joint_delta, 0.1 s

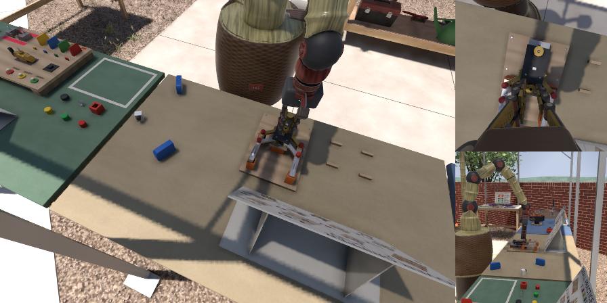R joints -10 10 40 101 2 33 -167, 480 87 958, -8 1 -100, 7 100 0, 19. Torso joints 315. Base. Camera 950 -89 1501, -55 -1 -83, -7 100 4

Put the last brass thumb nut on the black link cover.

R500503501498499499501490 B500500500
